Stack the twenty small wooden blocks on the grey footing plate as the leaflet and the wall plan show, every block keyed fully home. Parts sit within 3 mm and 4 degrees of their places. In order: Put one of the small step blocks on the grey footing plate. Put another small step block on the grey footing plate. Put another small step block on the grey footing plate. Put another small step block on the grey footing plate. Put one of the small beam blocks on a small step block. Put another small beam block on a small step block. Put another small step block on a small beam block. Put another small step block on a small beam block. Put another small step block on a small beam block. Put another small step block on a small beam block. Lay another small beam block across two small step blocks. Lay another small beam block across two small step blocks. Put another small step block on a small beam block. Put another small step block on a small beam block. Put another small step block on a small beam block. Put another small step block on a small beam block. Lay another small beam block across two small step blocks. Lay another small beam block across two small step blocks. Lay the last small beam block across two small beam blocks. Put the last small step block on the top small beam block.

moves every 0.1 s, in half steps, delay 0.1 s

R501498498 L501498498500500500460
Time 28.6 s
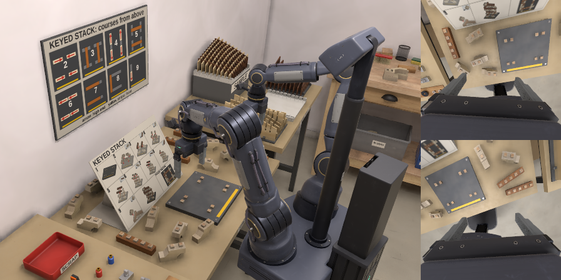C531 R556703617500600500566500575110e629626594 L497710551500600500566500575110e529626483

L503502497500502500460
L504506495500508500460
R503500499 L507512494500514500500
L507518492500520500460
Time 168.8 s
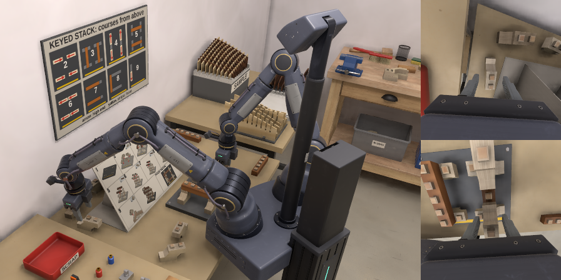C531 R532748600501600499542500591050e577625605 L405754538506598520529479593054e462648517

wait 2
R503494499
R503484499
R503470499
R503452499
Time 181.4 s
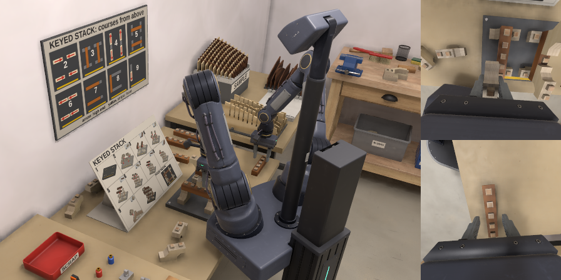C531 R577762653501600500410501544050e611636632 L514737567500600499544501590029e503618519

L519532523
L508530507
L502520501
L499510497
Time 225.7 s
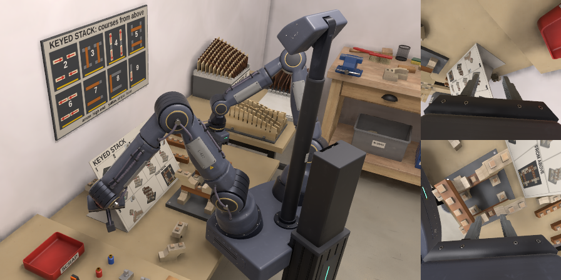C531 R517730605493600497433498574042e585627614 L430733522485577562403501475054e486627498

R472506555500532504500
R474506554500534504500
R474504556498534506500
R475502557498532506500
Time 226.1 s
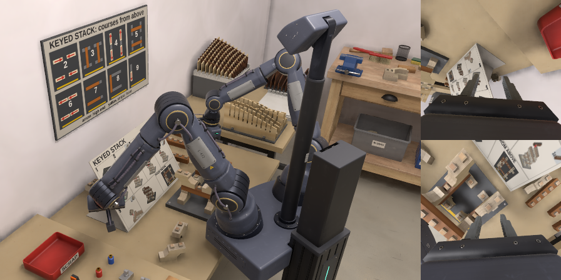C531 R510732617490599499454497589042e582630617 L430733522485577562403501475054e486627498

R475502559499534504500
R475502557499534504500
R473504558500534506500
R472504560500532506500
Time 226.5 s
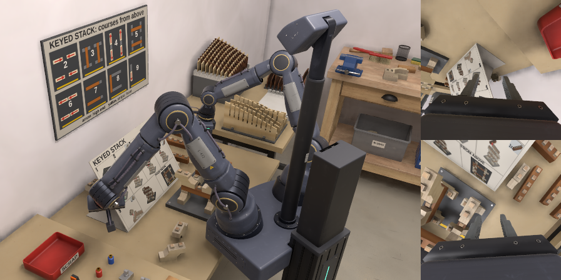C531 R504732630487599500478497598042e578633620 L430733522485577562403501475054e486627498

R472506560498532506500
R472506560498534506500
R473504558499534504500
R472506554499532504500
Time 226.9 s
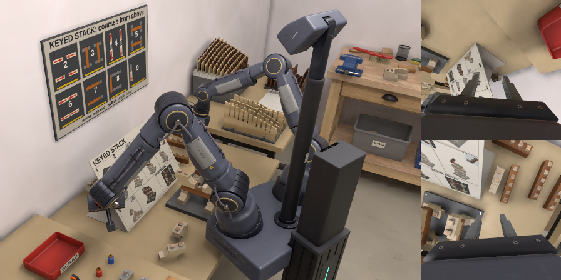C531 R497734643483599502504498600042e574638623 L430733522485577562403501475054e486627498

R472512555500532506500
R468522554500530506500
R460538547499526504500
R457554537499518502500
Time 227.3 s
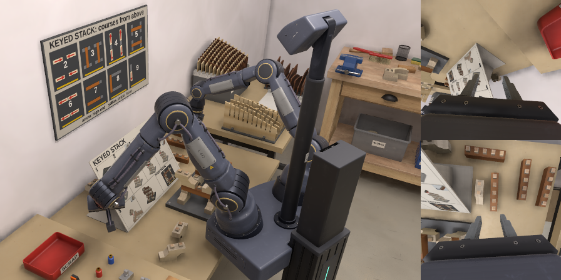C531 R490737655481598505528500596042e567645625 L430733522485577562403501475054e486627498

R459562522501510503500
R465560512
R471548508
R478538506
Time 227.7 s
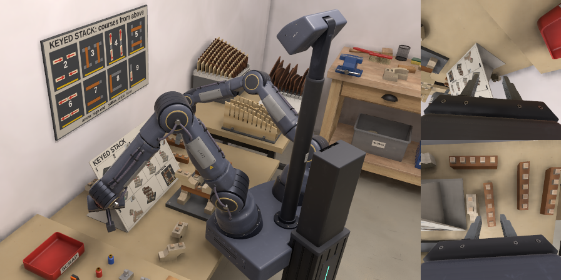C531 R481750661481598507537501593042e557658628 L430733522485577562403501475054e486627498

R486526503
R493514502
hold
R502500501
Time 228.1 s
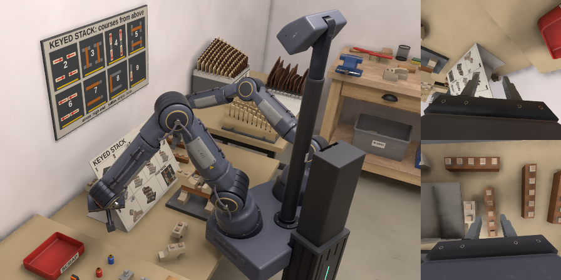C531 R477756662480598507536501593042e553665628 L430733522485577562403501475054e486627498

hold
hold
hold
R503502499
R503506499
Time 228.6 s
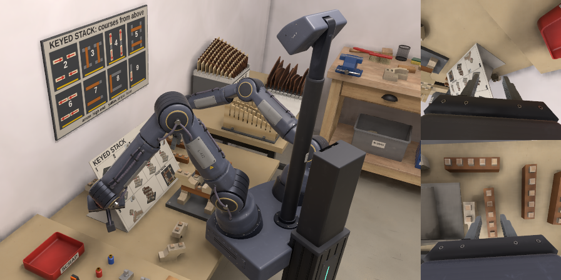C531 R477757662480598507536501593042e552665628 L430733522485577562403501475054e486627498

R503508499
R503510499
R503510499
R503510499
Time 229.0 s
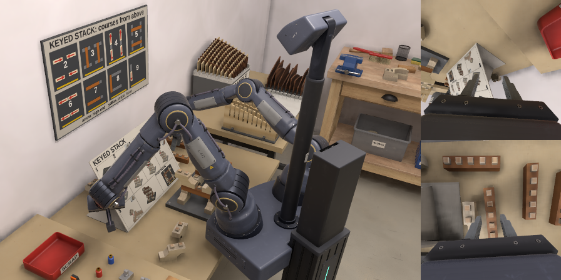C531 R477759662480598507536501593042e552666628 L430733522485577562403501475054e486627498

R504510500
R504510501
R502508501
R502508501
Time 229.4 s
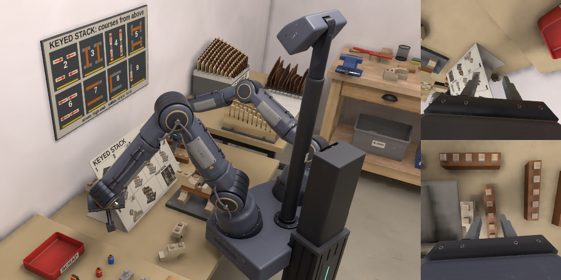C531 R477761662480598507536501593042e552667629 L430733522485577562403501475054e486627498

R502510501
R503510499
R501510498
R500510500
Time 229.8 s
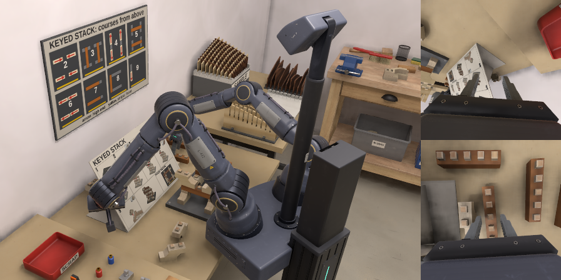C531 R477764662480598507536501593042e551669629 L430733522485577562403501475054e486627498

R502508501
R502508501
R503510499
R503510499
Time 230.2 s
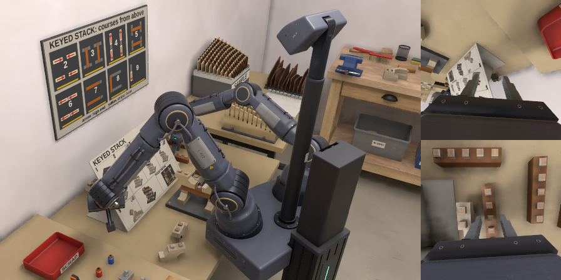C531 R476766663480598507536501593042e550670629 L430733522485577562403501475054e486627498

R503510499
R502510501
R502510501
R502510501
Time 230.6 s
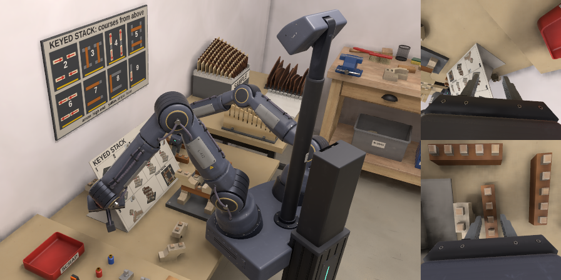C531 R476769663480598507536501593042e550672630 L430733522485577562403501475054e486627498

R503510499
R503508499
R503508499
R503506499
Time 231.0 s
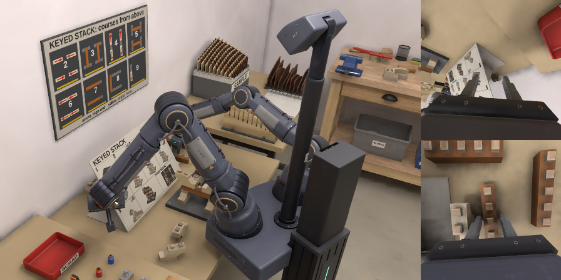C531 R476771663480598507536501593042e549674630 L430733522485577562403501475054e486627498

R503502499
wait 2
R503498499500500500460
R503498499500500500460
R502498501500500500460
hold
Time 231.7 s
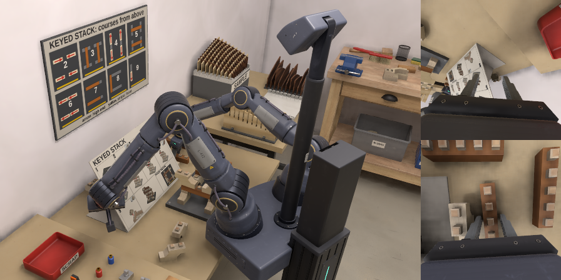C531 R476772662480598507536500593042e549674630 L430733522485577562403501475054e486627498

R503498499500500500462
hold
hold
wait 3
R502486501
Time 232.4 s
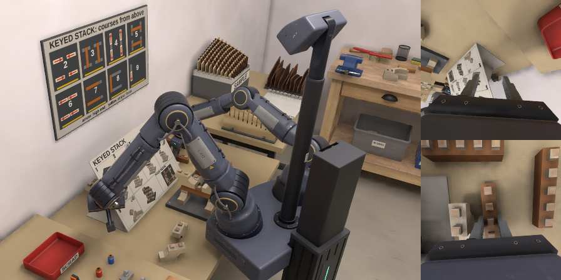C531 R476772662481598507536500593029e549674630 L430733522485577562403501475054e486627498

R502472501
R502454501
R504442500
R508422497500496500500
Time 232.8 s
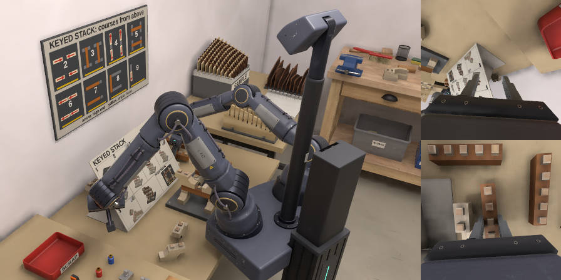C531 R476767663481598507536500593029e550671629 L430733522485577562403501475054e486627498

R516414493500490500500
R529426486500480500500
R543444478500470500500
R548454476500466500500
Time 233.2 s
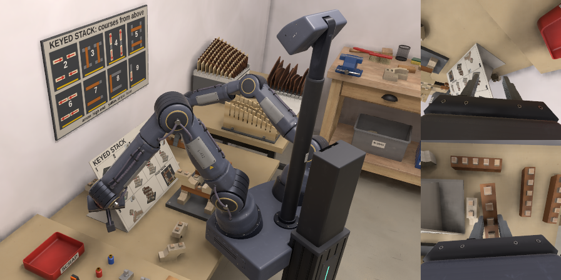C531 R479751661480598506529500596029e556659628 L430733522485577562403501475054e486627498

R548458476500466500500
R547460473500466500500
R549460474500466500500
R546460475498466499500
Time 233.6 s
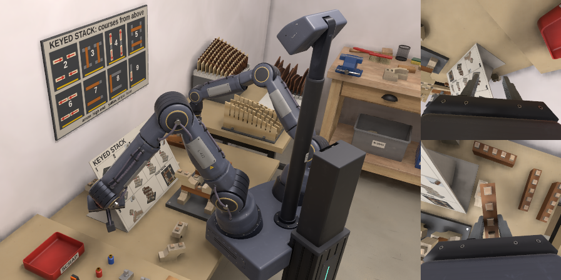C531 R488742656479598502506500600029e568649629 L430733522485577562403501475054e486627498

R544458475498466499500
R540462469500468500500
R534468462500468500500
R522474451500466500500
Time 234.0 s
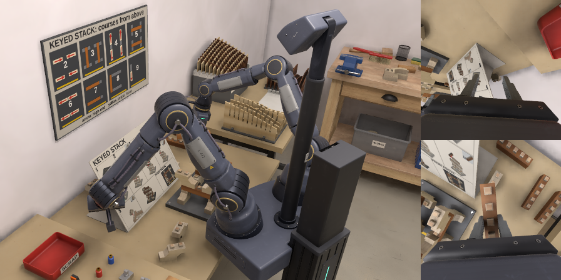C531 R498734651479598496480500598029e578642629 L430733522485577562403501475054e486627498

R512482442500466500500
R504490435501466498500
R500494429500466500500
R497496426500466500500
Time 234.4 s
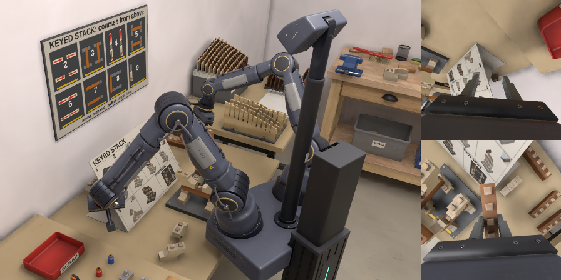C531 R502729637481598491453499588029e582638627 L430733522485577562403501475054e486627498

R498496428500468500500
R497496426500466500500
R497496430500466500500
R497496430498466499500
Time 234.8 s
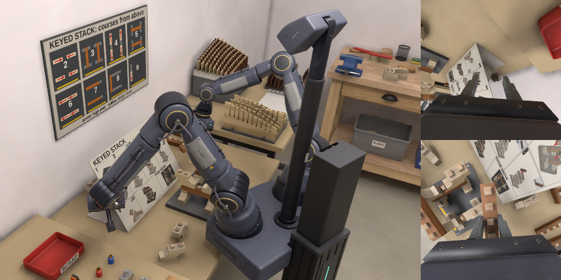C531 R500728623484598487435499576029e580637625 L430733522485577562403501475054e486627498

R499494433500466500500e486506499
R499496433500468500500
R499500442500472500500
R499512452499478502500
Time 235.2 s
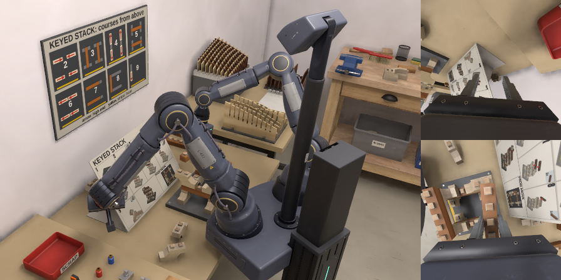C531 R499728608488598484417499556029e577637624 L430733522485577562403501475054e486627498

R501524470499486502500
R502524484
R501516496500498500500
R504508500
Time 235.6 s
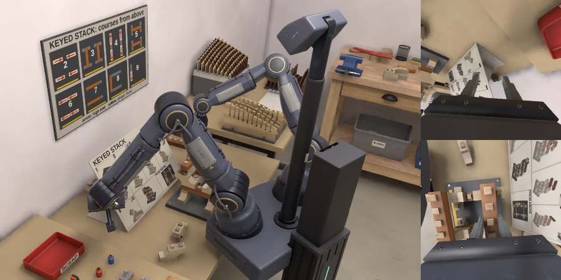C531 R499732599490598482410499543029e573639623 L430733522485577562403501475054e486627498

hold
hold
R502498501
hold
R506500500
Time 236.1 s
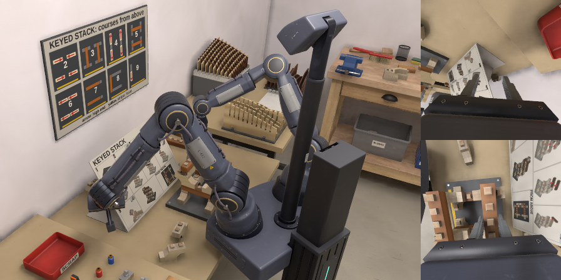C531 R499733599491598482410499543029e573639623 L430733522485577562403501475054e486627498

R511502500500498500500
R509504499
R505504498
R503504499
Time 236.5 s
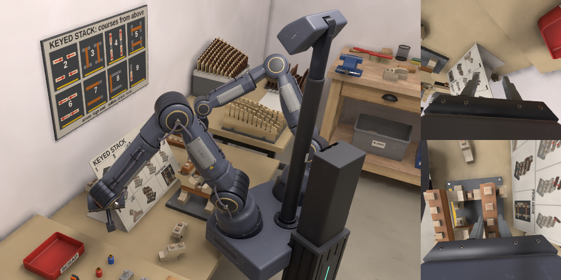C531 R500734599491598482409500542029e573639624 L430733522485577562403501475054e486627498

R502504501
R502504501
R503504499
R503504499
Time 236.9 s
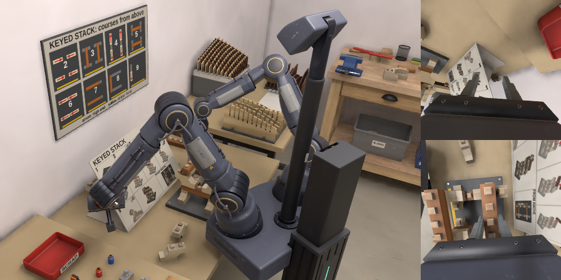C531 R500735599491598482409500542029e573640624 L430733522485577562403501475054e486627498

R504504501
R502504501
R503504499
hold
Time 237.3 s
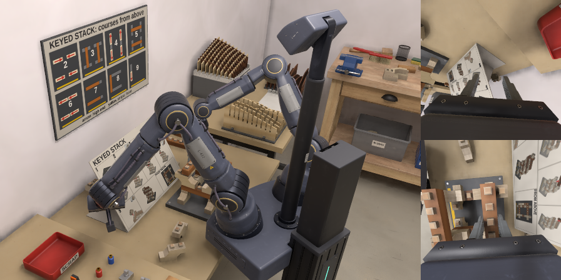C531 R500737599491598482409500542029e572640624 L430733522485577562403501475054e486627498

R503502499
R502504501
R502504501
R502502501
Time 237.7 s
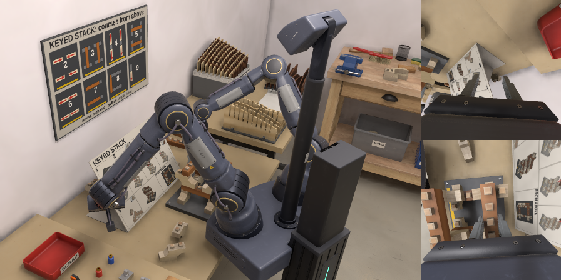C531 R500738599491598482409500542029e572641624 L430733522485577562403501475054e486627498

R503504499
R502506501
R502498501
hold
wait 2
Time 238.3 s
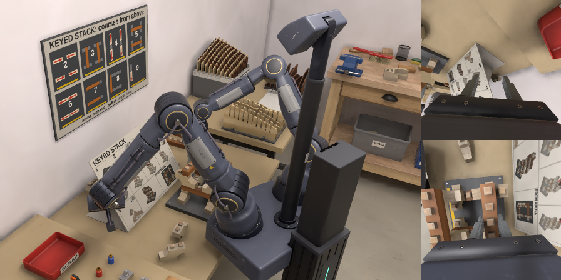C531 R500738599491598482409500543029e572641624 L430733522485577562403501475054e486627498

hold
R503500499
hold
R503502499
hold
hold
R503498499
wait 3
R502498501500500500521
hold
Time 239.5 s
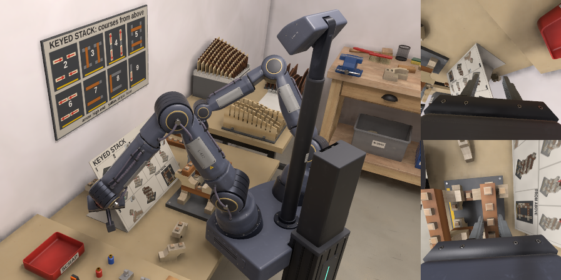C531 R500738599491598482409500542029e572641624 L430733522485577562403501475054e486627498

hold
hold
hold
hold
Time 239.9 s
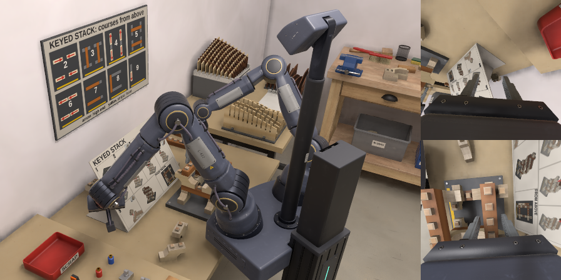C531 R500738599491598482409500542050e571641624 L430733522485577562403501475054e486627498

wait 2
R503496499
R503486499
R502470501
R502452501500502500500
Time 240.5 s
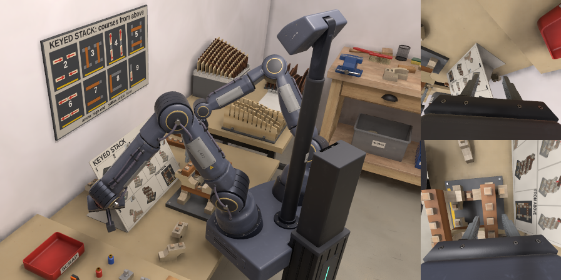C531 R500736599491598482409500542050e572640624 L430733522485577562403501475054e486627498

R508448512500508500500
R521464534501518496500
R530482555502528494500
R533494564502532494500
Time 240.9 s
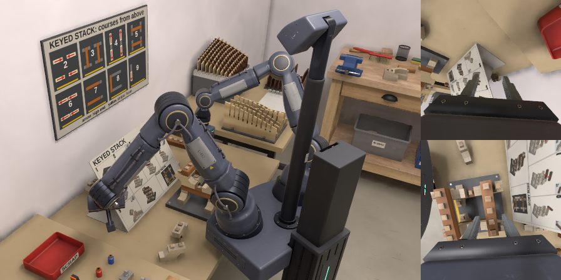C531 R502727604491598483414501551050e577636623 L430733522485577562403501475054e486627498

R534500567502534494500
R533500563504532495500
R533500563504532495500
R531500562502532494500
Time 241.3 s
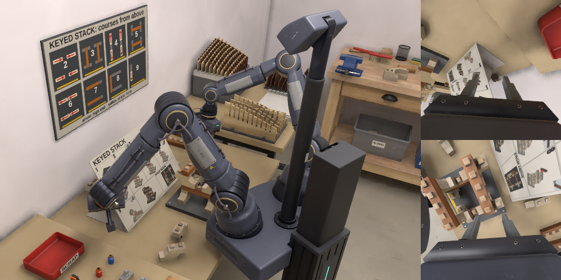C531 R509727618491599488429502571050e584634623 L430733522485577562403501475054e486627498

R533500563502534494500
R535500563504534495500
R533502563504532495500
R531500564504532495500
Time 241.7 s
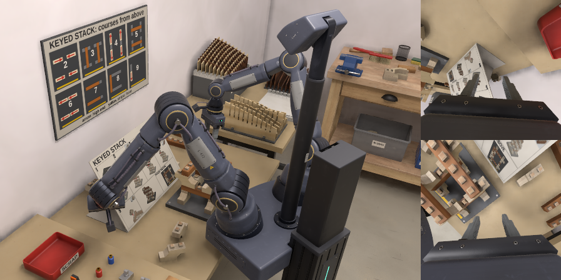C531 R516727632492599492450503587050e588633624 L430733522485577562403501475054e486627498

R529498563502532494500
R531498564502534494500
R533502563504534495500
R532500560504532495500
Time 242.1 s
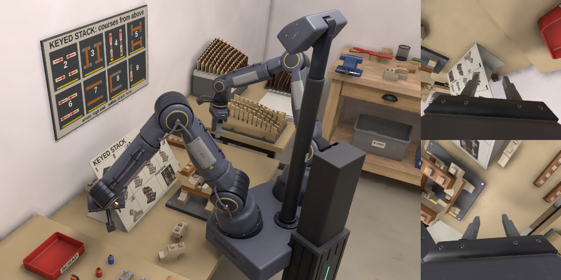C531 R522727646495600495474503596050e591633625 L430733522485577562403501475054e486627498

R530498559504532495500
R531500557502530494500
R529500552502526494500
R525500544503522497500
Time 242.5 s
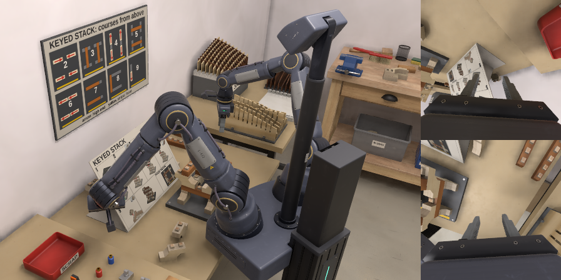C531 R528727658498600498494502600050e592634626 L430733522485577562403501475054e486627498

R521498534503518497500
R513496520501512498500
R508498512500506500500
R506498507
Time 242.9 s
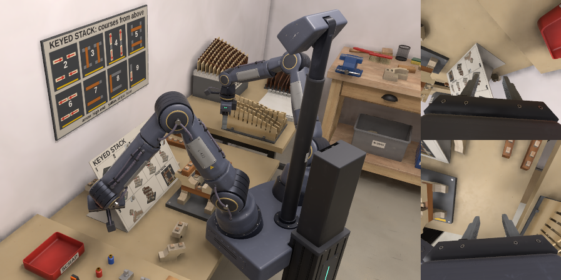C531 R532727666500600499509501600050e592635627 L430733522485577562403501475054e486627498

hold
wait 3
L504500500
L504502500501500498500e498502488
L504504500e500504478
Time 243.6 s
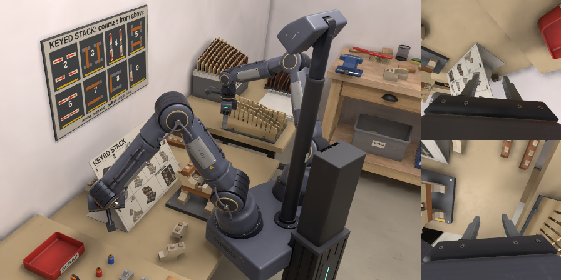C531 R532727666500600499509501600050e592635628 L430733522485577562403501475054e486627498

L504504500501500498500e501504475
Le504504474
Le507504472
Le507504472
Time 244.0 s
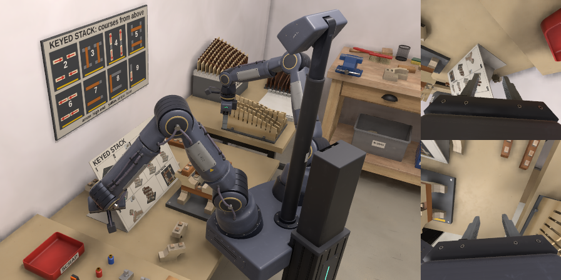C531 R532727666500600499509501600050e592635628 L430734522486577563403503475054e487627493

L500496500e508502475
L498494499499500502500e508502480
L498492499
L501494498499500502500e504500489
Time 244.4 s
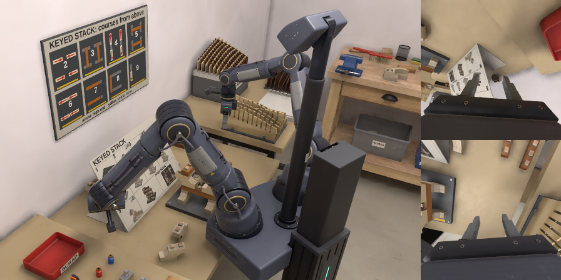C531 R532727666500600499509501600050e592635628 L430734522486577562403502475054e488628487

L501496498
hold
L502498501
hold
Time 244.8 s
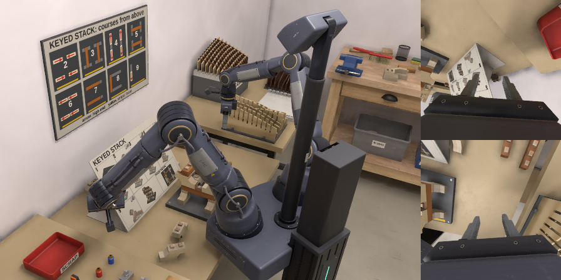C531 R532727666500600499509501600050e592635628 L429733522485577562403501475054e489628486

hold
L497500503502500501504
L491502507502502501500
L480504512504504501500
L473504513504504501500
